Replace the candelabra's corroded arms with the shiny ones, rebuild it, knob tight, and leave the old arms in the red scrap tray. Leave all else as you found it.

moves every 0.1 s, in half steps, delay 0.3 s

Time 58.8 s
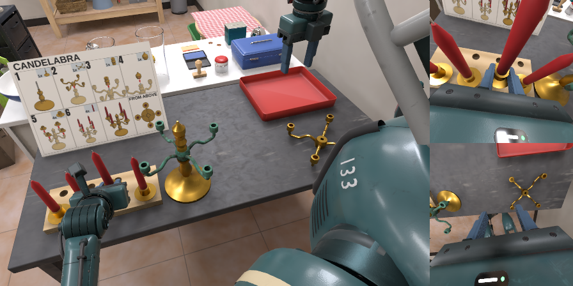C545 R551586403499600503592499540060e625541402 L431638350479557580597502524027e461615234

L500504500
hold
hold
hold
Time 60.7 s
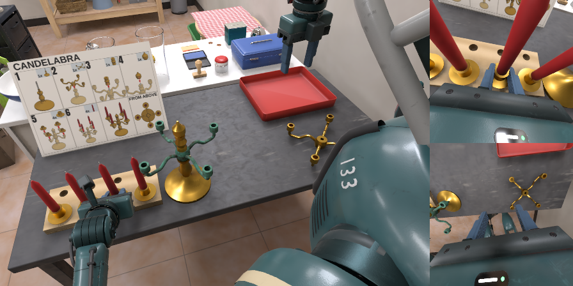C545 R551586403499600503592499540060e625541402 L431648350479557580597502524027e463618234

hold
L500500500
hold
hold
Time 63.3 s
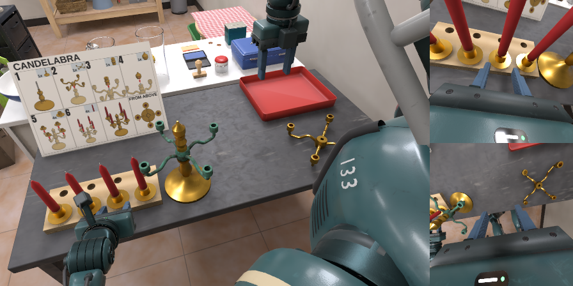C545 R534586395500600503596499529057e608534402 L436645337482557580598501522046e464612220

R433500466500512500503e429484481 L560466480501528498500
R433500466499514502500 L562466484501528498500
R434500468499514502493 L564466488500526500500
R436502469500514500500 L569466495498520499500
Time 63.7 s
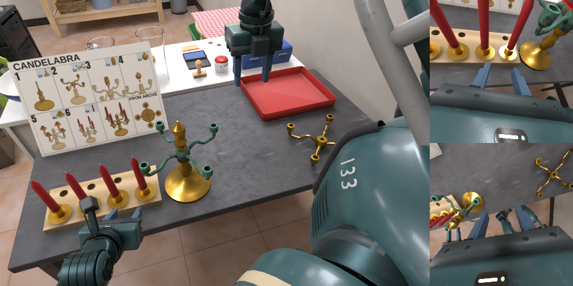C545 R520586387500600503598499519057e592530400 L448638331496557582600502504046e462600212

R434502468502512501500 L573464503498516499503
R435502466502512501500e437494467 L575466507500514500500
R437502467500514500500 L576466512500512500496
R436502469499514502500 L576468515500512500500
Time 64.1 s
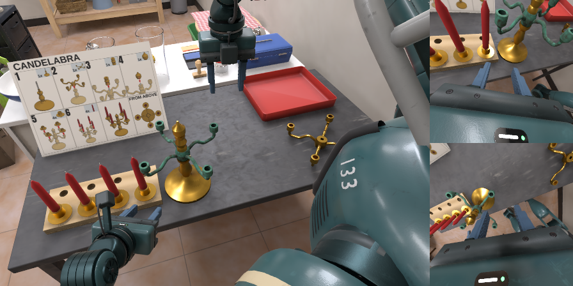C545 R505586380501600503600499508053e577529395 L462631328511557581599501486046e461593209

R433502469499514502500 L574470518500512500500
R437508470500514500503 L566474522501510498500
R443518472502512501500 L555480529501508498500
R462528481502508501494 L540488533500506500500
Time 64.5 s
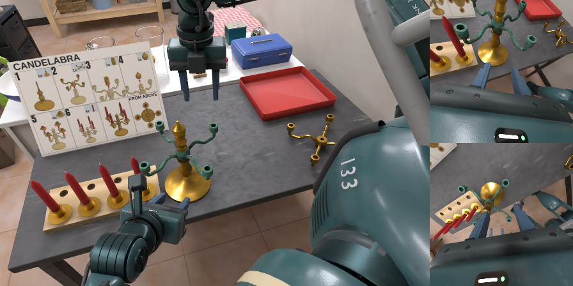C545 R491587373501600503600499498053e563529388 L479623331519558580597501476045e460597213

R482534491 L526496535500502500503
R492536497499500502500 L516500535
R498538499e498510503 L512502537500500500497
R500538500 L510504533
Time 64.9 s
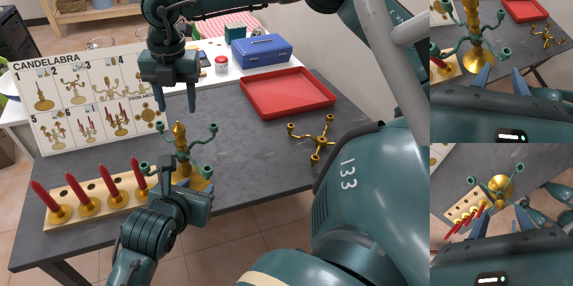C545 R480589367501600503599499490056e551533380 L490619336524557579596501471045e459607224

R500538500 L508502526
R500534500 L504500518
R500528500 L502502511
R500520500 L502502504
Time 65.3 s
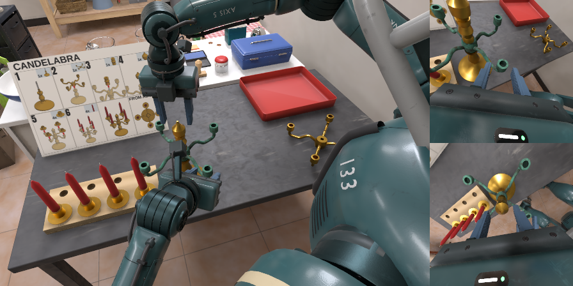C545 R478599366501600503599499489050e550535381 L494619345524557578595501470044e459614234

R500512500 L502500501
R500506500
hold
hold
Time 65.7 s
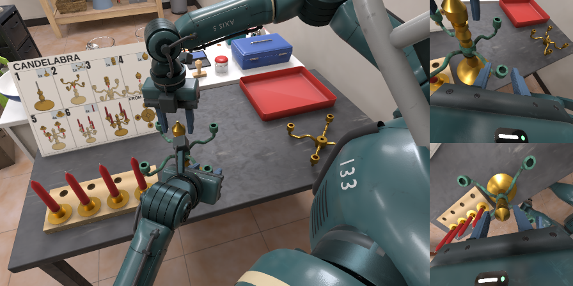C545 R478604366501600502599499489050e549538382 L495620347524557578595501470044e460615238

hold
R501500498500500500494 L500500500500500500489
R502500497500500500483 L500500500500500500460
L500500500500500500460
L500500500500500500460
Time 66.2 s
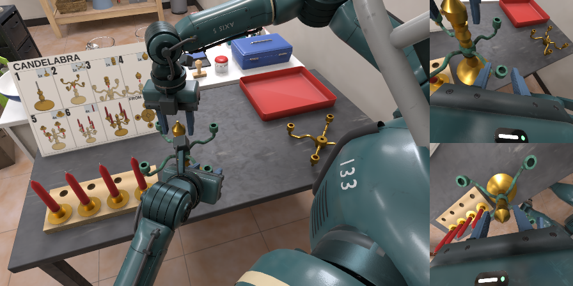C545 R478606366501600503599499489050e549539382 L495620347524557578595501470044e460615238

hold
hold
L500500500500500500465
hold
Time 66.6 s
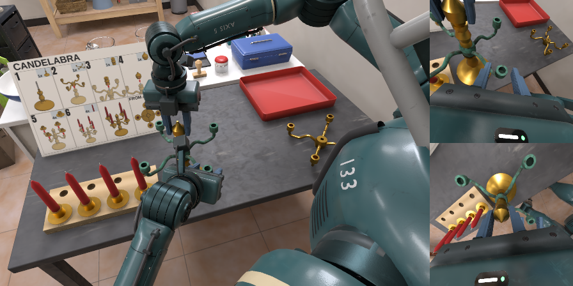C545 R478606366501600503599499489033e549538382 L495620347524557578595501470044e460615238

hold
R500500500500500500467
hold
hold
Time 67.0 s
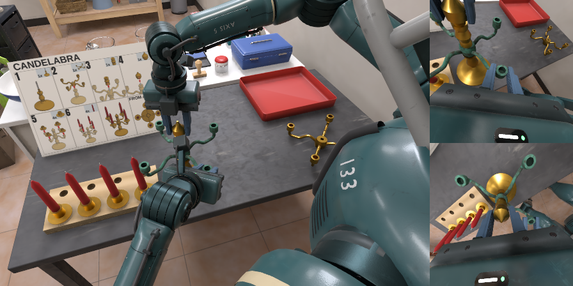C545 R478606366501600503599499489033e549538382 L495620347524557578595501470024e460615238

hold
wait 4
R500500500500496500500
R500500500500494500500
R500500500500494500500
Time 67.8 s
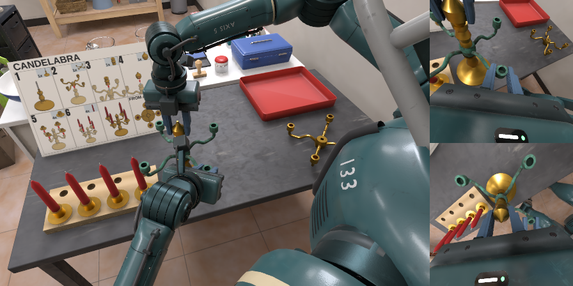C545 R478606366501600503599499489031e549538382 L495620347524557578595501470023e460615238

R500500500500494500500
hold
R500500500500498500500
hold
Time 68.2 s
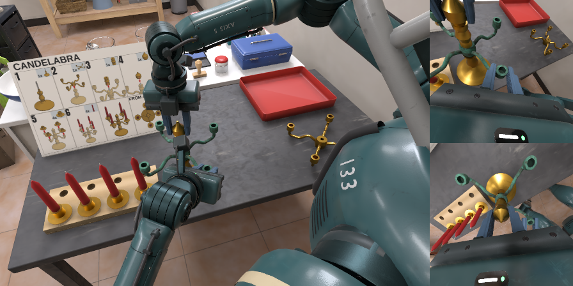C545 R478606366501600503600499493031e549539382 L495620347524557578595501470023e460615238

hold
hold
R500500500500500500505
hold
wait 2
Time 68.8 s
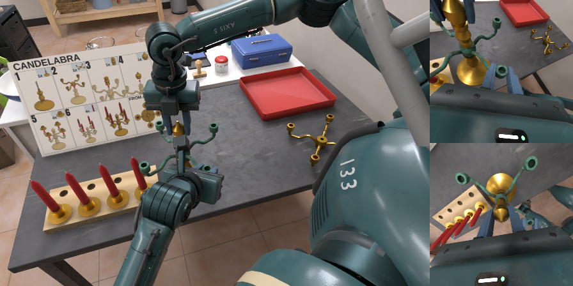C545 R478606366501600503600499494031e549539382 L495620347524557578595501470023e460615238

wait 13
R500500500500492500500
R500500500500480500500
R500500500500472500500
R500500500500470500500
R499500502500468500500
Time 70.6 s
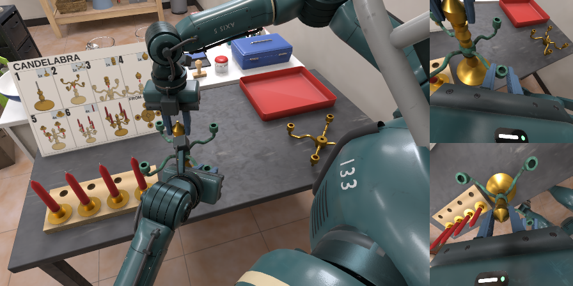C545 R478606366501600503600499496032e549539382 L495620347524557578595501470023e460615238

R499500502500468500500
R499500502500470500500
R500500500500470500500
R500500500500470500500
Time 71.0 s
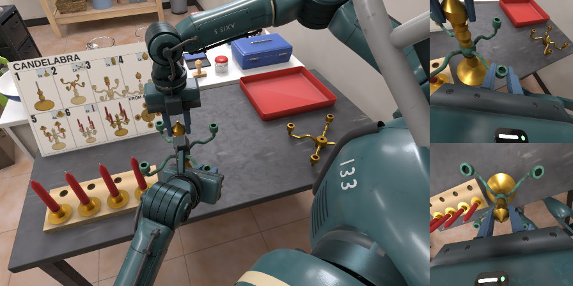C545 R478606366500600503599499516032e549540383 L495620347524557578595501470023e460615238

R500500500500470500500
R500500500500470500500
R500500500500470500500
R500500500500470500500
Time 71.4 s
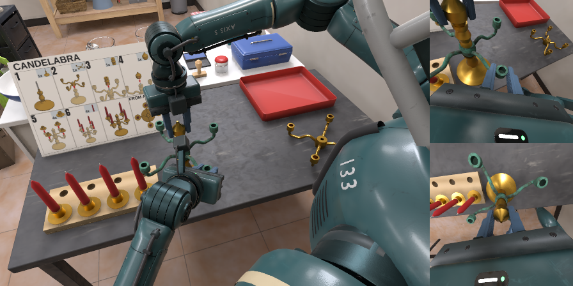C545 R478606366500600503591499541032e549541384 L495620347524557578595501470023e460615238

R500500500500470500500
R500500500500470500500
R500500500500470500500
R500500500500470500500
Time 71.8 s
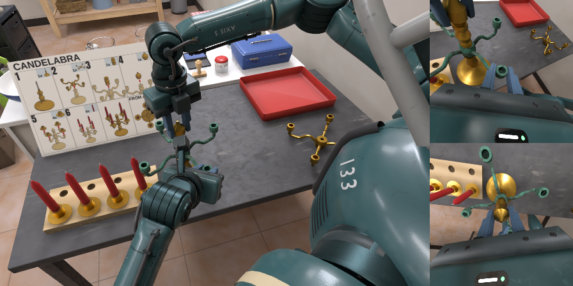C545 R478606366499600503579499561032e549543385 L495620347524557578595501470023e460615238

R500500500500470500500
R500500500500476500500
hold
hold
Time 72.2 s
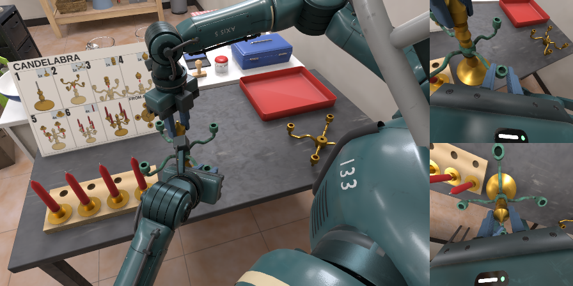C545 R478606366498600502563499578032e549544385 L495620347524557578595501470023e460615238

R500500500500500500517
hold
hold
hold
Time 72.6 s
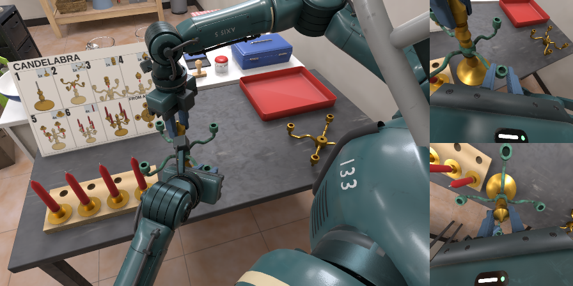C545 R477606366498600502555499584032e549545386 L495620347524557578595501470023e460615238

hold
hold
hold
hold
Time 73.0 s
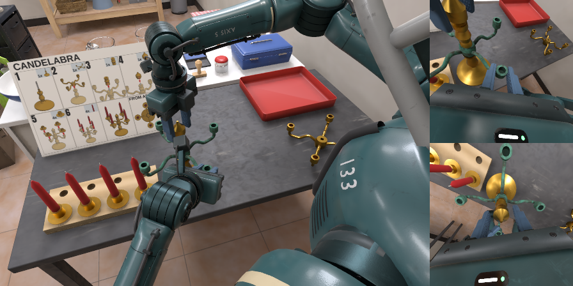C545 R478606366498600502555499584049e549545386 L495620347524557578595501470023e460615238

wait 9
R500500500500514500500
R500500500500538500500
R500500500500556500500
R500500500500560500500
R500500500500560500500
R499500502500560500500
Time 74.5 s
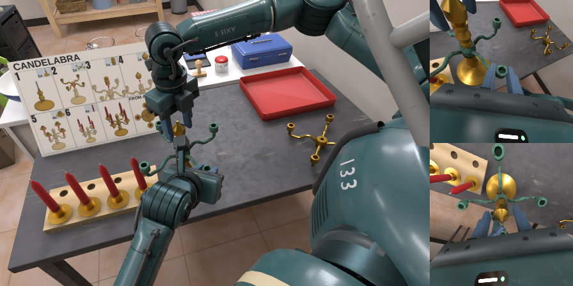C545 R478606366499600502569499572049e549544385 L495620347524557578595501470023e460615238

R500500500500562500500
R500500500500562500500
R500500500500560500500
R500500500500560500500
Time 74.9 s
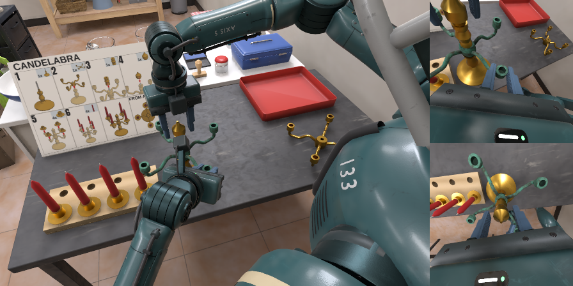C545 R478606366500600503594499533049e549543385 L495620347524557578595501470023e460615238

R500500500500560500500
R500500500500560500500
R500500500500560500500
R500500500500560500500
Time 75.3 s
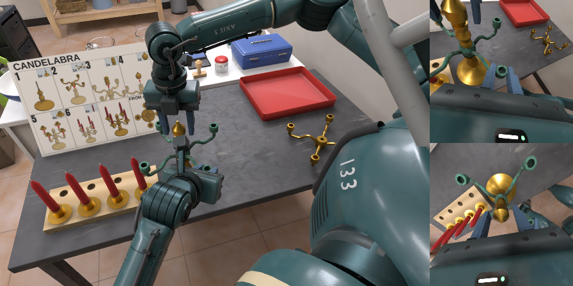C545 R479606366501600502599499487049e549541384 L495620347524557578595501470023e460615238

R499500502500560500500
R500500500500562500500
R500500500500562500500
R500500500500560500500
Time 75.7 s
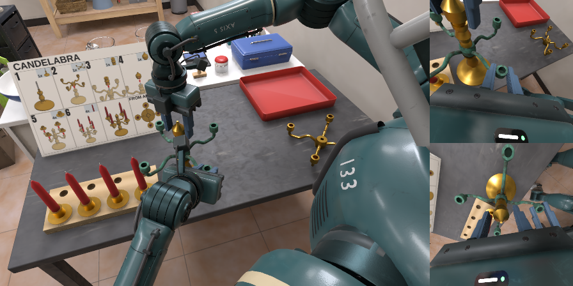C545 R479606365502600502586499449049e550539383 L495620347524557578595501470023e460615238

R500500500500560500500
R501500498500560500500
R500500500500560500500
R498500499500560500500
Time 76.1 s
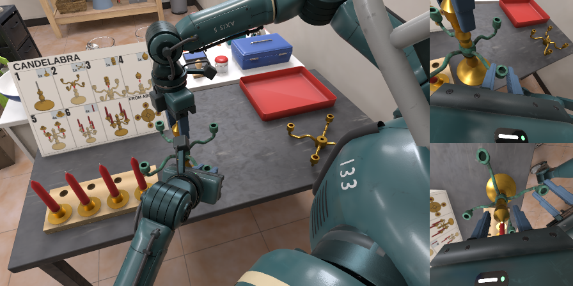C545 R479606365503600501554499416049e550538382 L495620347524557578595501470023e460615238

R500500500502560501500
R500500500500560500500
R500500500500560500500
R500500500500562500500
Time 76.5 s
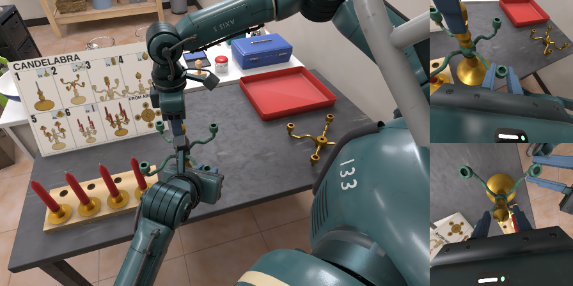C545 R478606364503600499504499400049e549536380 L495620347524557578595501470023e460615238

R500500500500560500500
R500500500500546500500
R500498500500522500500
hold
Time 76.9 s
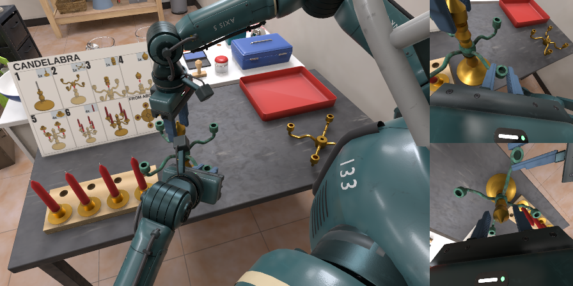C545 R478606364502600498459499409049e549533378 L495620347524557578595501470023e460615238

hold
hold
hold
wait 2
R500502500500500500495
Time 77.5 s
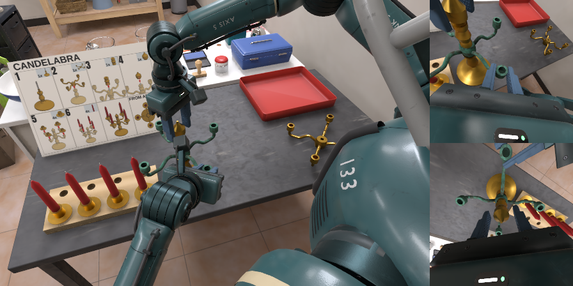C545 R478605364502600498446499416049e549532377 L495620347524557578595501470023e460615238

hold
R500500500500500500495
hold
R500500500500500500495
hold
R500500500500500500495
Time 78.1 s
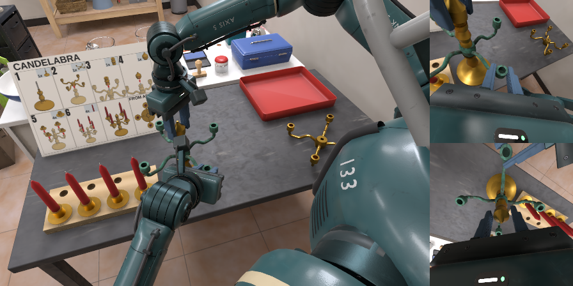C545 R478606364502600498445499416039e549532378 L495620347524557578595501470023e460615238

hold
hold
hold
R500500500500500500495
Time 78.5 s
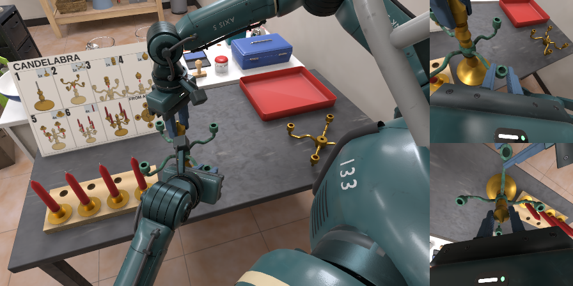C545 R478606364502600498445499416032e549532377 L495620347524557578595501470023e460615238

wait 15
R500500500500482500500
R500500500500452500500
R500500500500432500500
R500500500500424500500
R500500500500424500500
R500500500500424500500
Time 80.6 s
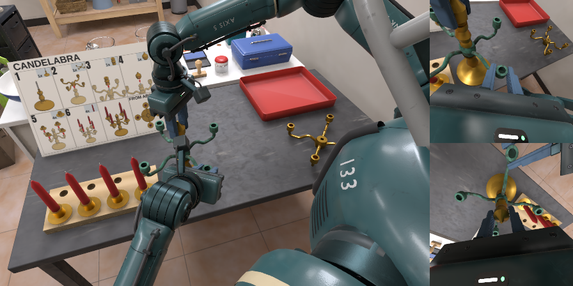C545 R478606364502600498460499408032e549533378 L495620347524557578595501470023e460615238

R500500500500424500500
R500500500500424500500
R500500500500424500500
R500500500500424500500
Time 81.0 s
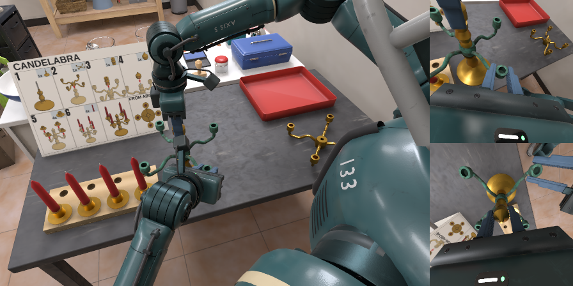C545 R478606365503600500517499401032e550537381 L495620347524557578595501470023e460615238

R500500500500424500500
R500500500500424500500
R500500500500424500500
R500500500500424500500
